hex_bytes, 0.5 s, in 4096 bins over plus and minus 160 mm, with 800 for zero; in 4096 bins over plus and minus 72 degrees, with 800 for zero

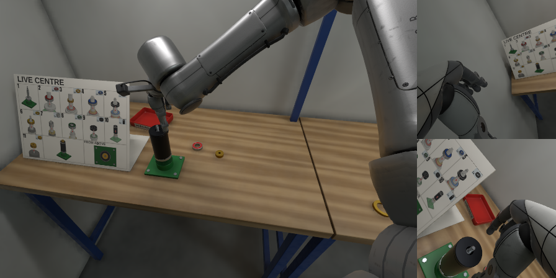R -140 352 482, 0 100 0, -35 0 94, 48, tips 11 7 134, 16 95 135, 7 47 80, -11 43 71. L -629 57 117, 0 100 0, 34 0 -94, 104, tips 9 10 133, 25 -112 135, 7 -113 135, -11 -113 131. Base. Head -20 41. Camera 558, 0 66 75, 100 0 0

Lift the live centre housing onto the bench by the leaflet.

87E80B9E58008008008998008008008008008008008008008008008008047FF7FF800800800000800800800800800800800800800800800800800800800800800
